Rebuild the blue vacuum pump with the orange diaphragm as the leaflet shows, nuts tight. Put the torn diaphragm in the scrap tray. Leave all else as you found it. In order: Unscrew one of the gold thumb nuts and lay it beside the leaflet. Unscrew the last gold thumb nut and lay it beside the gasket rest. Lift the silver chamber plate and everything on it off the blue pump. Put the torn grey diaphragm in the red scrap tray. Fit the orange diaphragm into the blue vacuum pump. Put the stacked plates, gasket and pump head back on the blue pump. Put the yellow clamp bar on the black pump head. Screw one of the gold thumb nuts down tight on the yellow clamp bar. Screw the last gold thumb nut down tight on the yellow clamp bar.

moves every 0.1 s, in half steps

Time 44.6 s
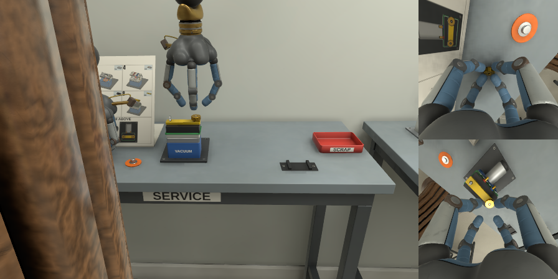C526 R486573466500600500600500503044t500468679i532500679m500532679r468500679e565458414 L414611467500600501588500452023t500524677i522499676m499482674r480501675e330502417

Lt500501500
Lt500499500
Lm500501500
Lm500502500r499500501
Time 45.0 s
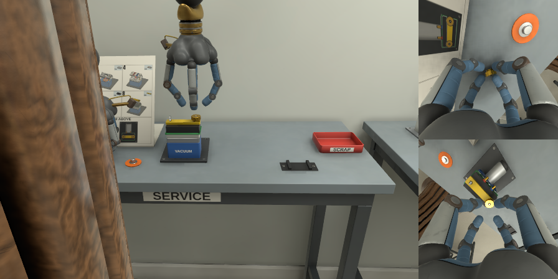C526 R486572466500600500600500503044t500468679i532500679m500532679r468500679e565458413 L414612467500600501588500452029t500525677i524499676m501477676r475501677e330502417

Li499500500r500500501
R497500497 L499498498r502500500
R499510498 L499490498
R502520499 L500482497r502500499
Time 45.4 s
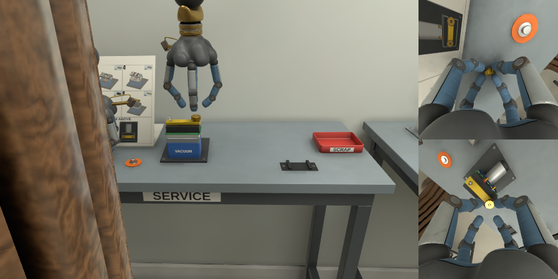C526 R486574466500600500600500503044t500468679i532500679m500532679r468500679e565459414 L414611467500600501588500452027t500525677i523499676m501478676r476501677e330502417

R503532500 L500470497t500500501i502501501m500497501r499500500
R502538499t500503500i498500500m500498500r502500500 L497462497t500502502i504501502m500495502r497499501
R500534497t500509500i492500500m500492500r508500500 L497466497t500503501i505501502m500495502r496499501e500480503
R499524498t500512500i489500500m500489500r511500500 L499476498t500503501m499496502r497499502
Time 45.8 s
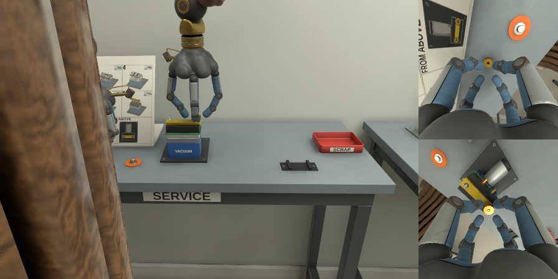C526 R487582467500600500600500503034t500474679i527500679m500527679r473500679e565464415 L414604467500600501588500452034t500527678i527500678m501473678r473500678e329498417

R499512498t500505498i493500497m500493497r507500497 L500488497i503500501r497500501
Rt500502500i499500500m500499500r501500500 Lm500498501
Ri500500501m500499500r501500500 Lt500501500
Rt500509496i489500495m500489495r511500495 Lm500499500
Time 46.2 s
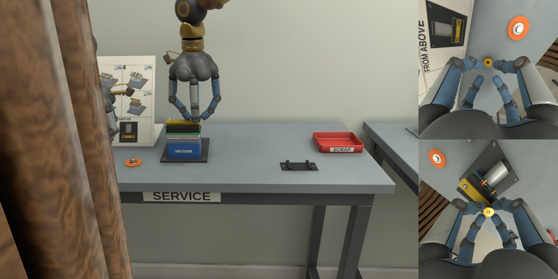C526 R487583467500600500600500503026t500478679i524500679m500523678r477500678e565465415 L414604467500600501588500452038t500529679i529500678m500471679r471500679e329497417

R497498497500494500500t500515491i478500488m500478488r521500488 L499498498t500503500i503500500m500497500r497500500
R497498497500460500500t500514492i481500489m500481489r518500490e492502507 L499492498500504500500t500509500i509500500m500491500r492500500
R497496497500424500500m500482490r516500491 L499486498500508500500t500513500i513500500m500486500r487500500
R497496497500408500500t500514492i480499488m501479488r519500489e500512503 L497476497500514500500t500516500i517500500m500483500r483500500
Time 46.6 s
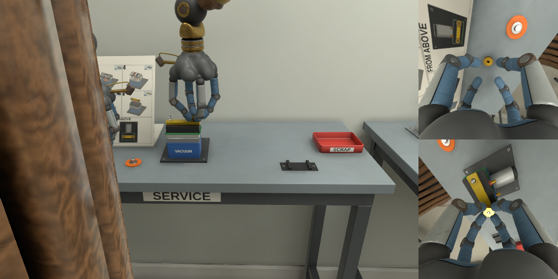C526 R487583467500600500591500541022t500480677i521501677m499522677r480500677e565465416 L414602467500600501585500448059t500540679i539500678m500461679r461500678e329496417

R499496498500406500500t500515491i477499486m501476486r522500487 L499468496500522500500t500517500i518500500m500482500r482500500
R497496497502406499500t500517490i475499485m501474484r524501485e494506505 L499458496500528500500t500517500i518500500m500482500r482500500
R497496497500406500500 L497454497500530500500t500517500i518500500m500482500r482500500
R497496497500406500500e500510503 L496452498500532500500t500514500i515500500m500485500r485500500
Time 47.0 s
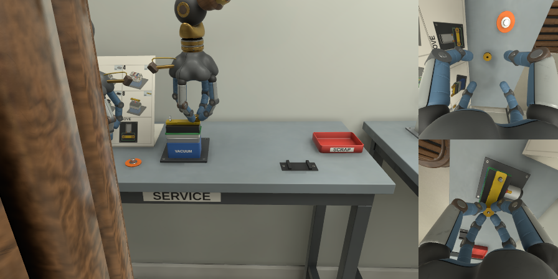C526 R487583467500600500542500591021t500480677i521501677m499521677r480500677e566467415 L414593467500600501572500431104t500562679i561500679m500439679r439500679e327491417

R497496497500406500500m502474484 L499454498500532500500t500508500
R497496497500406500500e498510504 L499452498500532500500e502472506
R497496497500406500500e494506505 L499452498498532501500e504472502
R497496497500406500500e494504505 L499452498498532501500e504476502
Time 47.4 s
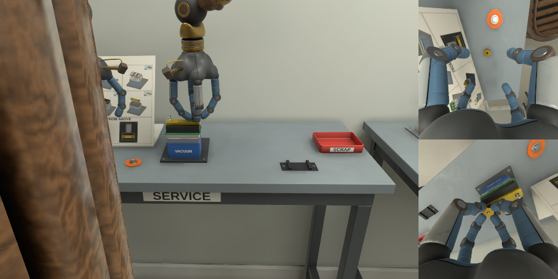C526 R487583467500600500471500596021t500480677i521501677m499521677r480500677e566467415 L414583467500600501553501415115t500567679i567500678m500433679r433500679e326484417

R497496497500406500500 L500454500500532500500e504480502
R497496497500406500500 L501454502500532500500e504480502
R496496498500406500500 L504454502500532500500e508482503
R496496498499406498500i476498485 L507454505500530500500e512482505
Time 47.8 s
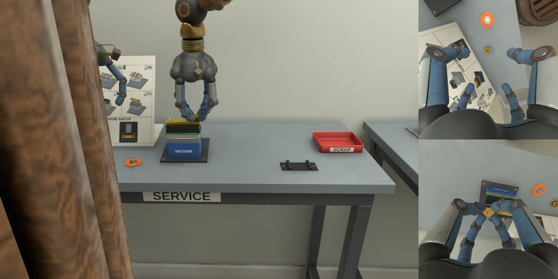C526 R487583467500600500415500553021t500480678i521500677m499521677r480500677e567468415 L415573468500600501530501405115t500567679i567500678m500433679r433500679e326478417

R496496495500406500500 L504464505500526500500
R496496495500406500500e500514503 L502472506500520500500
R496496495500406500500e494506505 L503486503500516500500
R496496495500406500500 L503504500500516500500
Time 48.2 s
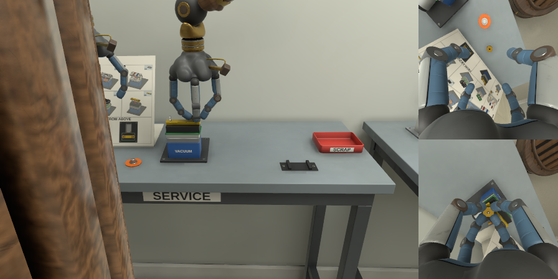C526 R487583467500600500401500484021t500480678i521500677m499521677r480499677e567469415 L416568469500600501515501401115t500567679i567500678m500433679r433500679e327476417

R496496495500406500500e494506505 L500520500500516500500
R496496495499406498500 L499528498500520500500
R496496495499406498500e498510504 L499530498500522500500
R496496495500406500500e500510503 L499524496500518500500
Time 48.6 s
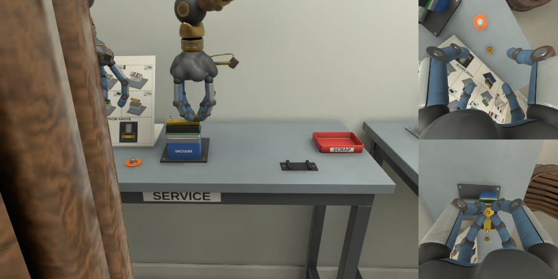C526 R487583467500600500437500423021t500480678i521500677m500521677r480499677e567470415 L417574470500600500500500400115t500567679i567500678m500433679r433500679e328480418

R498496494500406500500e495504504 L499516496500512500500
R498496494500406500500 L497508497
R497496497500406500500e494506505
R497496497500406500500
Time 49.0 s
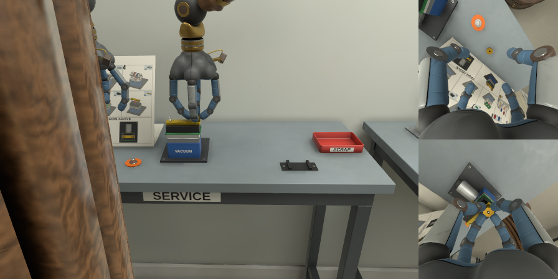C526 R487583467500600500504500400021t500480678i521500677m500521677r480500677e567470415 L416576470500600500496500400115t500567679i567500678m500433679r433500679e328481418

R499496496500406500500e494506505
R499496496500406500500t500510495i486499493m501486493r514501493
R497496497500406500500t500501499i499500499m500499499r501500499e494506505
R497496497500418500500t500499500i501500500m500501500r499500500
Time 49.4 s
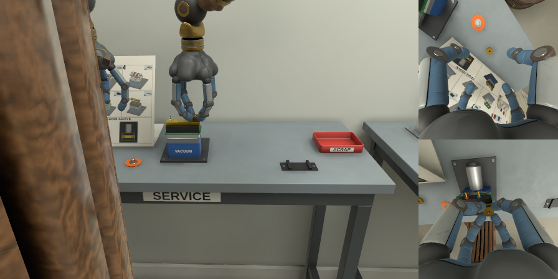C526 R487583467500600500568500427024t500479678i523500678m500522678r479500677e568471414 L416576470500600500496500400115t500567679i567500678m500433679r433500679e328481418

R497498497500454500500t500499500m500501500r499500500
R499498496500498500500t500498499i501500499m500501499r498500499
R499498498500546500500t500498499i502499499m500502499e492500507
R499496498500580500500t500496499i503500499m500504499r496500500
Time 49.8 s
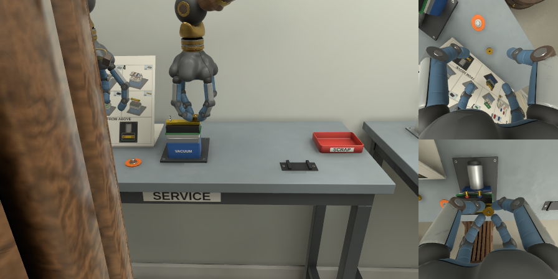C526 R487583467500600500559500419028t500476677i525499677m500524677r477499676e568471415 L416576470500600500496500400115t500567679i567500678m500433679r433500679e328481418

R497496497502592499500t500497500m500503500r498500500e494502505
R499498496502594499500t500497501i503500501m500503501r497500501
R499496498500594500500t500498501m500502502r497500502e494500505
R499496498500594500500t500498501i502500501m500502501r496501502
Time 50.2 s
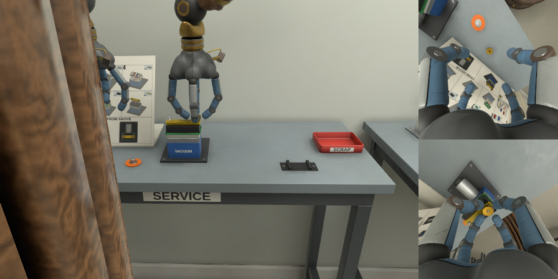C526 R487582467500600500500500400035t500473678i528500678m500527678r474499677e568470414 L416576470500600500496500400115t500567679i567500678m500433679r433500679e328481418

R499496498500594500500m500502501e494500505
R497498497500594500500
R497496497500594500500i501500501e494502505
R497498497500594500500t500499500e494500505
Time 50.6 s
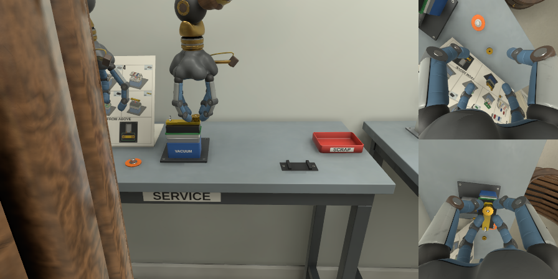C526 R487582467500600500428500431038t500471679i529500679m500529679r471500678e568470415 L416576470500600500496500400115t500567679i567500678m500433679r433500679e328481418

R499498498500594500500
R500498497500592500500e494502505
R500498497500592500500
R497496497500594500500e488496508
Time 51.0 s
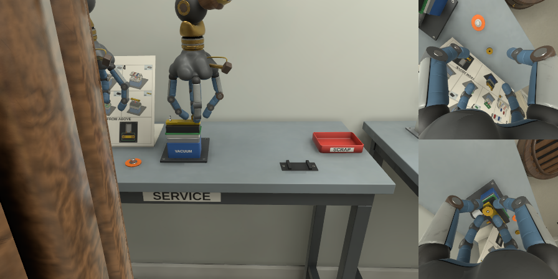C526 R487582467500600500401500486038t500471679i529500679m500529679r471500678e567469415 L416576470500600500496500400115t500567679i567500678m500433679r433500679e329481418

R497498497500594500500
R497496497500594500500e494502505
R497498497500594500500
R499498498500592500500e488498508
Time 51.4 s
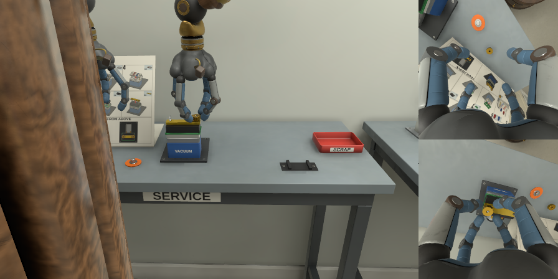C526 R487582466500600500422500563038t500471679i529500679m500529679r471500678e567468415 L416576470500600500496500400115t500567679i567500678m500433679r433500679e328481418

R499498498500592500500
R499496498500594500500e494502505
R497498497500594500500
R497498497500594500500e492500507
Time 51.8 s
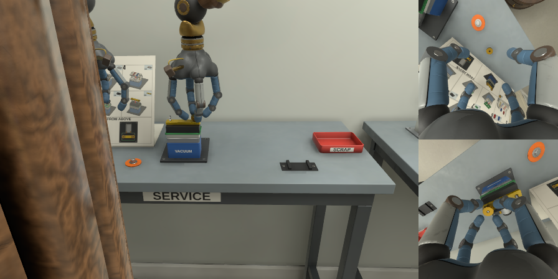C526 R487582467500600500483500598038t500471679i529500679m500529679r471500678e566467415 L416576470500600500496500400115t500567679i567500678m500433679r433500679e328481418

R497500497500594500500
R499498498502592499500e488494508
R500500497502592499500
R499498498500594500500t500501500i498500499m500499500r501500500e495500504
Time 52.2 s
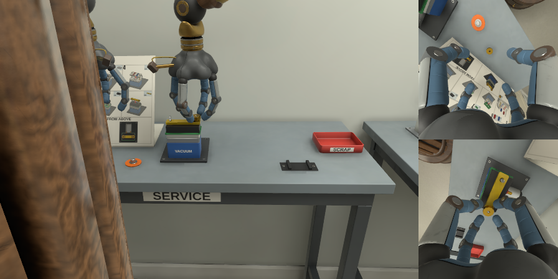C526 R487582467501600500552500586038t500471679i529500679m500529679r471500678e565465415 L416576470500600500496500400115t500567679i567500678m500433679r433500679e328481418

R499500498500594500500t500507500i495500499m500496500r504500500
R499500498500594500500t500509500i495500500m500495500e494500505
R499500496501594502500t500504500m500495500r504500500
R497498497502592499500t500504500i496500500m500495500r504500500e490494506
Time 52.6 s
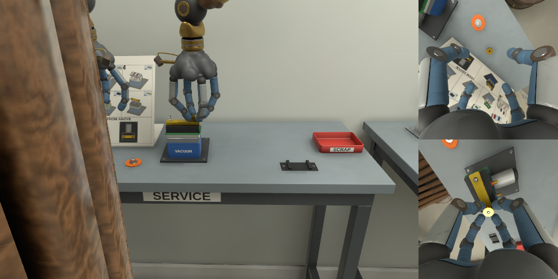C526 R487583467500600500595500530027t500478679i525500679m500524679r476500679e565464416 L416576470500600500496500400115t500567679i567500678m500433679r433500679e328481418

R499500496502574499500t500499500i495500500m500495500r504500500
R497498497500538500500t500501500i499500500m500499500r500499500
Rt500507496i491501495m499489494r509500495
Rt500515492i480501488m499479487r519500489
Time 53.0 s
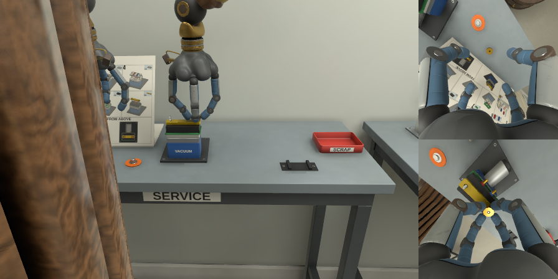C526 R487583467500600500600500505023t500479678i522499678m501522679r479500677e564464416 L416576470500600500496500400115t500567679i567500678m500433679r433500679e328481418

Rt500519489i473501483m499472482r526500484
R499496496500482500500
R499496496500444500500t500513493i481501489m500480488r517500490e500508503
R497496497500416500500t500512493i482500490m500480489r516500491
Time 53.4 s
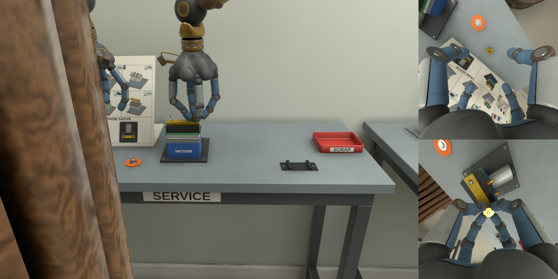C526 R487583467500600500595500533022t500480678i521500678m500522678r480500677e565464416 L416576470500600500496500400115t500567679i567500678m500433679r433500679e328481418

R497496497500408500500t500514492i479500488m500478487r519500489e500510503
R497496497500406500500t500516490i476500485m500474484r523500486
R497496497500406500500t500517490i474500484m500473483r524500485e495506504
R499496498500406500500
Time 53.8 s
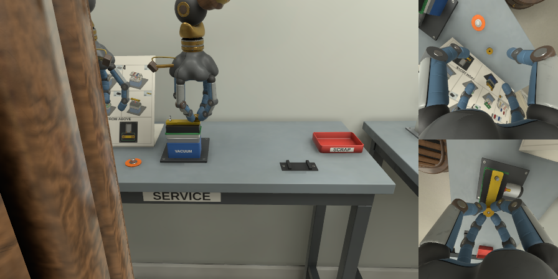C526 R487583467500600500550500587021t500481678i521500678m500521678r480500677e565465416 L417576470500600500496500400115t500567679i567500678m500433679r433500679e328481418

R497496497500406500500i475500484e500510503
R497496497500406500500
R497496497500406500500e498512504
R496496498500406500500e494506505
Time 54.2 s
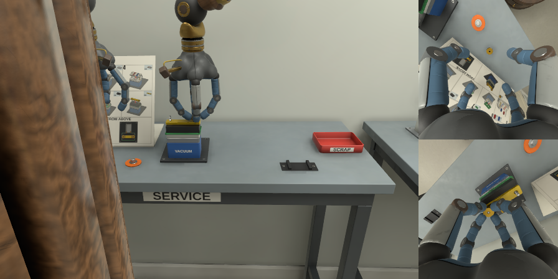C526 R487583467500600500480500598021t500481678i521500677m500521678r480500677e566467415 L417576470500600500496500400115t500567679i567500678m500433679r433500679e328481418

R496496498500406500500
R496496498500406500500e500510503
R497496497500406500500
R496496498500406500500i476499485m501473484r524502485e498510504
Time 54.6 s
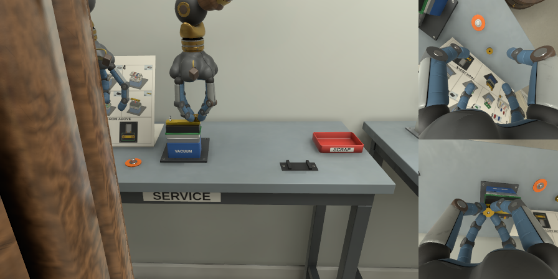C526 R487583467500600500420500561021t500481678i520500677m500521678r480500677e567468415 L416576470500600500496500400115t500567679i567500678m500433679r433500679e328481418

R495496497500406500500
R495496497500406500500e494506505
R495496497500408500500
R495496497500408500500e494504505
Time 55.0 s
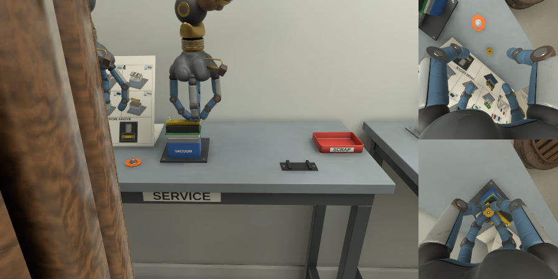C526 R487583467500600500400500494021t500480678i521499677m500521678r480500677e567469415 L417576470500600500496500400115t500567679i567500678m500433679r433500679e328481418

R496496495500406500500
R496496495500406500500e494508505
R496496495500406500500
R496496495500406500500e498510504
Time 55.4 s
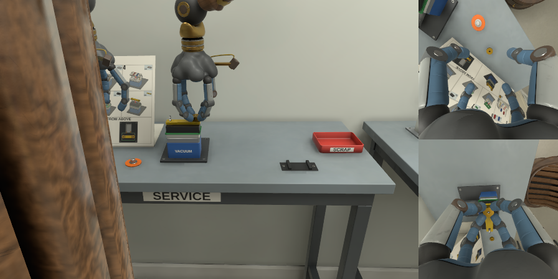C526 R487583467500600500429500429021t500480678i521499677m501521678r480500677e567470415 L416576470500600500496500400115t500567679i567500678m500433679r433500679e328481418

R496496495500406500500
R496496495500406500500e492506507
R496496495499406498500
R496496495499406498500e492504507
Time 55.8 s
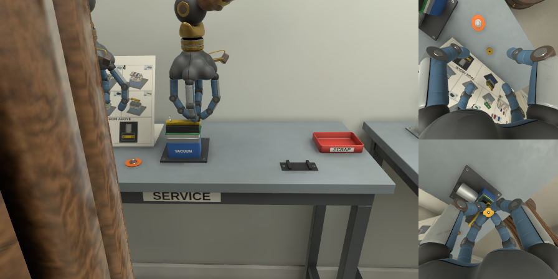C526 R487583467501600500493500400021t500480678i521499677m501521678r480500677e567470415 L416576470500600500496500400115t500567679i567500678m500433679r433500679e328481418

R496496495500406500500t500518489i475501485m500474484
R498496494500406500500t500516491i479501488m500478487r520501488e495504504
R499496496500406500500t500507496i491500495m500490495r509500495
R499496496500406500500t500499500i500499500m499500500r499500500e495506504
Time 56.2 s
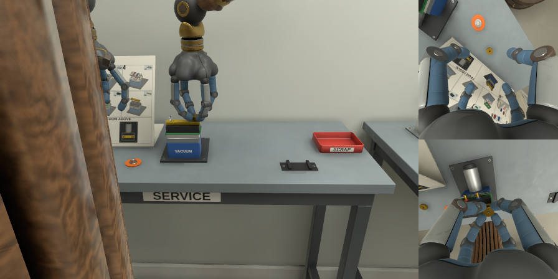C526 R487583467500600500561500421022t500480678i522499678m501522678r480500677e567471415 L416576470500600500496500400115t500567679i567500678m500433679r433500679e328481418

R499496496500432500500t500499500i501500500m500501500r499500500
R497496497500470500500t500499500i501500500m500501500r499500500
R497498497500518500500t500498499i501500499m500502499r498500499
R497498497500564500500t500495499i503500499m500505499r496500500e492502507
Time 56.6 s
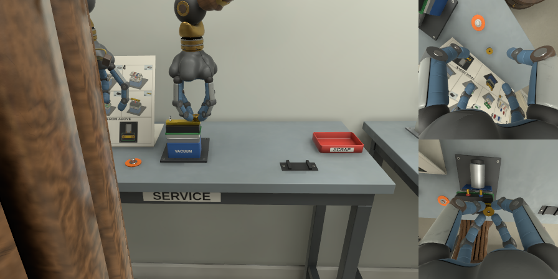C526 R487583467500600500567500426028t500477678i524498678m501524678r477500677e568471415 L416576470500600500496500400115t500567679i567500678m500433679r433500679e328481418

R499496498500588500500t500494500i505501500m500505500r494500501
R499496498500594500500i506501501m499504501e494500505
R500496497500594500500t500498501i503501501r497500501
R497496497502594499500r498500501
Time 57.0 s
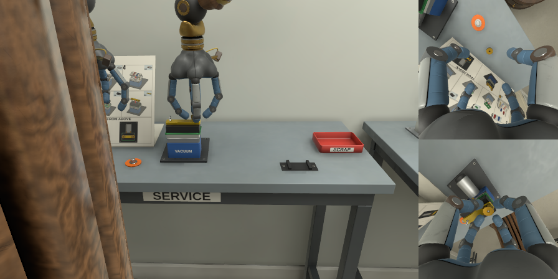C526 R487582467500600500502500400037t500471678i530500679m500528679r472500678e568470414 L416576470500600500496500400115t500567679i567500678m500433679r433500679e328481418

R497496497502594499500m500501500e494500505
R497496497500594500500
R499496498500592500500e495500504
R499498498500592500500e494500505
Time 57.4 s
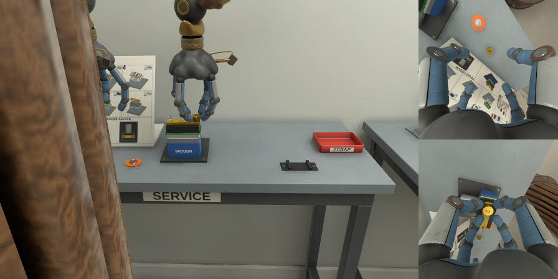C526 R487582467500600500436500423038t500471679i530500679m500529679r471500679e567469415 L416576470500600500496500400115t500567679i567500678m500433679r433500679e328481418

R499498498500594500500e494500505
R499498496500594500500e494500505
R497498497500594500500
R497498497500592500500e494502505
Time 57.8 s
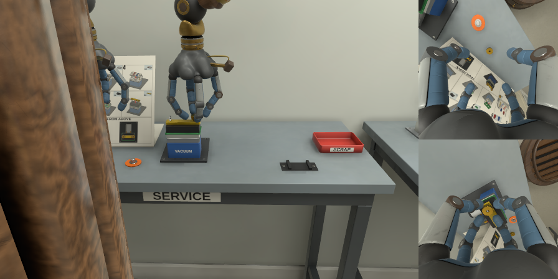C526 R487582467500600500401500485038t500471679i530500679m500529679r471500679e567469415 L416576470500600500496500400115t500567679i567500678m500433679r433500679e328481418

R499498498500592500500e488496508
R499496498500594500500
R497498497500594500500e494502505
R497498497500592500500
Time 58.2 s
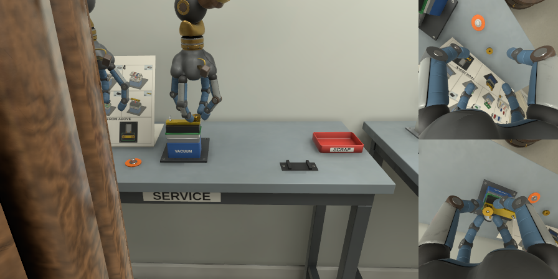C526 R487582467500600500415500553038t500471679i530500679m500529679r471500679e567467415 L416576470500600500496500400115t500567679i567500678m500433679r433500679e328481418

R497498497500592500500e494502505
R499498498500594500500e490496506
R499498498502594499500
R499498498502594499500e494500505
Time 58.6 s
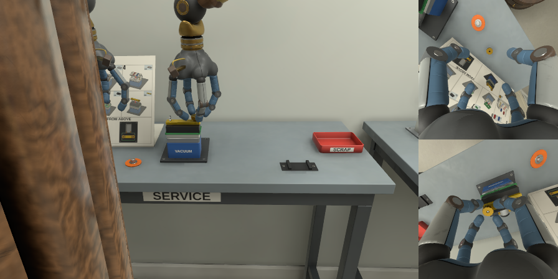C526 R487582467501600500471500596038t500471679i530500679m500529679r471500679e566466415 L416576470500600500496500400115t500567679i567500678m500433679r433500679e328481418

R499498496500594500500
R500498497500592500500e494500505
R499500498500592500500e494496505
R499498498500594500500
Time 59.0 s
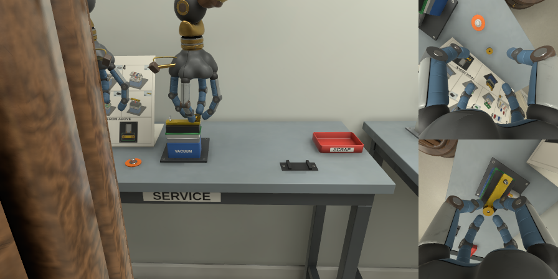C526 R487582467501600500541500591038t500471679i530500679m500529679r471500679e565464416 L416576470500600500496500400115t500567679i567500678m500433679r433500679e328481418

R497500497501594502500t500503500i496500500m500497500r503500500e495502504
R497500497503592500500t500504500i491500500m500495500r504500500
R497498497500592500500t500504500i495500500r505500500e490496506
R499500496500594500500t500504500i494500500m500495500r505500500
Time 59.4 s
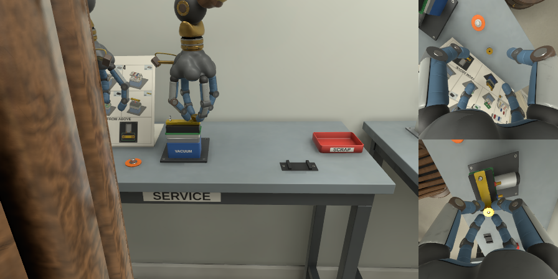C526 R487582467500600500591500541030t500475679i523500679m500525679r475500679e564463416 L416576470500600500496500400115t500567679i567500678m500433679r433500679e328481418

R500500497500592500500t500504500i496500500m500495500r505500500e490496506
R499500498500560500500t500502500i499500500m500498500r502500500
R497498497500522500500t500503498i493501496m500494496r505500497
Rt500509494i483501490m499485491r515500491
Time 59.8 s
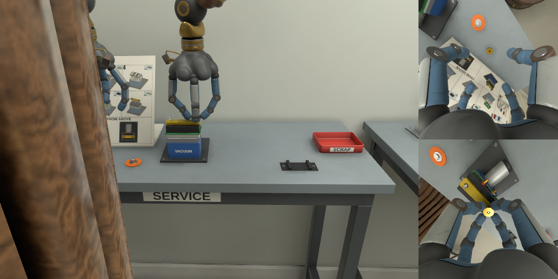C526 R487583467500600500600500506024t500479678i522499679m501522678r479500678e563462416 L416576470500600500496500400115t500567679i567500678m500433679r433500679e328481418

Rt500515491i475501485m499476486r523500486
R497496497502498499500t500516490i472501482m499474484r525500484
R497494497502468499500
R497494497500430500500t500515491i473501483e500512503
